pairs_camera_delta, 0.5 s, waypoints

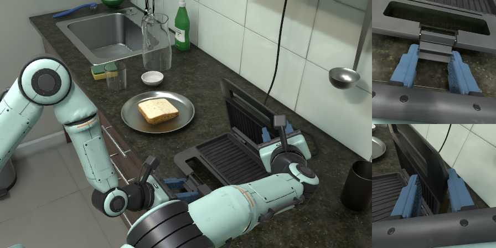R 212 16 888, 6 -43 90, 90 -36 -24, 40. L 2 173 994, 77 2 63, 54 51 -67, 45. Camera 1630, 1 -80 -60

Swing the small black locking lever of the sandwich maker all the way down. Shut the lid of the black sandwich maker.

R: position x=-34 y=+28 z=-7 rotation rx=-5.2 ry=-1.5 rz=-23.8 grip=-6 | L: position x=+26 y=-6 z=+18 rotation rx=+8.5 ry=+8.3 rz=-11.0 grip=-1
